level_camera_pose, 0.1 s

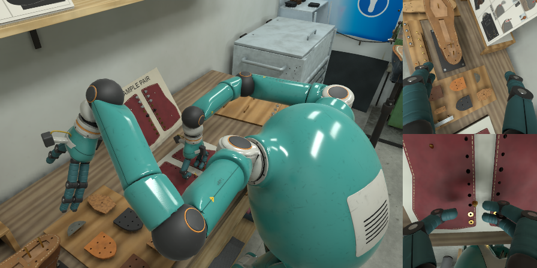R -27 743 798, 0 100 0, 56 0 83, 40, tips 0 -29 129, 12 28 131, -12 28 131. L -319 482 489, -54 82 -18, -55 -19 81, 126, tips 0 75 145, 12 -74 147, -12 -74 147. Base. Camera 1611, 0 58 81, 100 0 0
R493686450500600500556500583040t500500500i500500500m500500500 L420620372446582482445481581126t500500500i500500500m500500500 B500500500

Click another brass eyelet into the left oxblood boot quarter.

R493685450500600500556500583040
